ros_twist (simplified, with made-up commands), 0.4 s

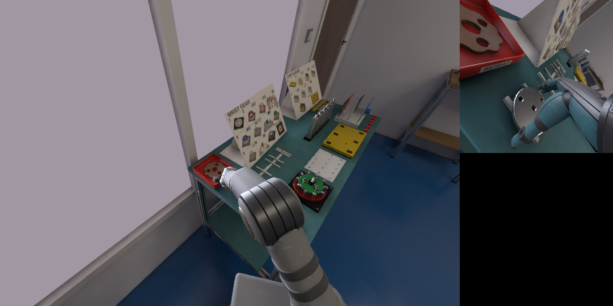R 502 214 816, -1 -5 -100, 93 -37 1, 81, tips 13 -14 102, 18 96 101, 4 98 104. Base. Camera 21 176 1481, 72 15 -68, 20 -98 0

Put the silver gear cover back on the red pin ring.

twist: {linear: {x: 0.000, y: 0.000, z: 0.000}, angular: {x: 0.00, y: 0.00, z: 0.00}}
gripper: {position: 0.065}
thumb: {thumb_x: 0.000, thumb_y: 0.034, thumb_z: 0.009}
index: {index_x: 0.001, index_y: -0.040, index_z: 0.010}
middle: {middle_x: 0.005, middle_y: -0.035, middle_z: 0.005}
cmd_vel: {linear: {x: 0.000, y: 0.000}, angular: {z: 0.000}}
